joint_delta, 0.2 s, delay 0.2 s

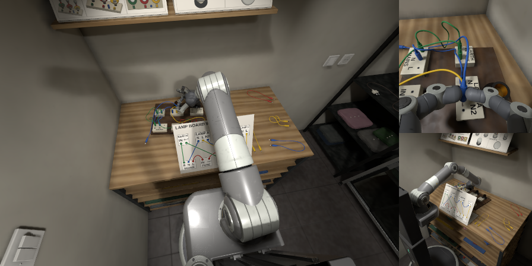R joints -6 68 -17 67 58 79 -59, 788 169 101, 18 77 -62, 97 -23 0, 4, tips 0 -17 158, 30 125 157, 0 10 160, -30 126 156. Torso joints 837. Base. Head -9 55. Camera 11 145 876, 56 -9 -82, -16 -99 0

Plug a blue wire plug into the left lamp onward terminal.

R503518507498518479492496t500506497i500501499m500491495r500500500 B500500500
